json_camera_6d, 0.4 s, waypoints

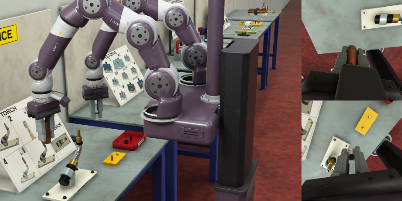R -216 57 1853, 1 95 33, 94 -12 31, 18. L -340 114 1516, 1 95 32, 62 -26 74, 25. Base. Camera 1668, -1 -95 -32
{"right": {"position": [-0.216, 0.057, 1.853], "rotation": [-0.331, -0.304, 0.893, 0.944, -0.120, 0.308], "gripper": 0.018}, "left": {"position": [-0.340, 0.114, 1.516], "rotation": [-0.781, -0.190, 0.594, 0.624, -0.255, 0.739], "gripper": 0.025}, "base": [0.000, 0.000, 0.000]}

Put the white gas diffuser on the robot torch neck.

{"right": {"position": [-0.258, 0.057, 1.790], "rotation": [-0.332, -0.299, 0.895, 0.943, -0.119, 0.310], "gripper": 0.013}, "left": {"position": [-0.340, 0.114, 1.516], "rotation": [-0.781, -0.190, 0.594, 0.624, -0.255, 0.739], "gripper": 0.000}, "base": [0.000, 0.000, 0.000]}
